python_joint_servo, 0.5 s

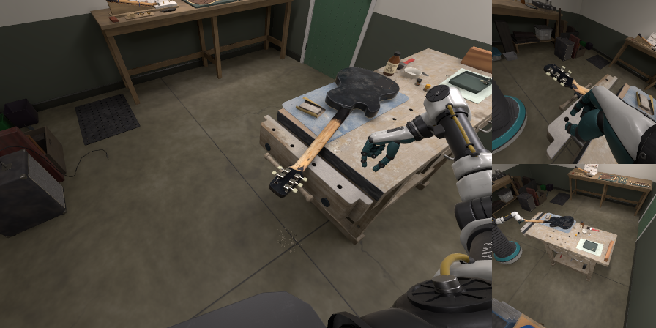R joints 24 62 65 97 -96 -49, 387 -534 143, -22 26 -94, 77 64 0, 7, tips 15 31 125, 15 62 125, 6 44 74, -10 40 66, -21 39 60. Torso joints 461. Base. Head -18 48. Camera 66 -31 661, 64 -20 -74, -31 -95 0
arm.servo_j([0.423, 1.085, 1.132, 1.685, -1.680, -0.862])
arm.gripper.move(0.007)
arm.move_thumb(0.015, 0.031, 0.125)
arm.move_index(0.015, 0.062, 0.125)
arm.move_middle(0.006, 0.044, 0.074)
arm.move_ring(-0.010, 0.040, 0.066)
arm.move_little(-0.021, 0.039, 0.060)
torso.move(0.461)
base.move(0.000, 0.000, 0.000)
head.move(-0.312, 0.836)

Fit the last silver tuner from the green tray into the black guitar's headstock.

arm.servo_j([0.420, 1.086, 1.134, 1.687, -1.678, -0.861])
arm.move_index(0.015, 0.063, 0.125)
base.move(-0.013, -0.081, 0.040)
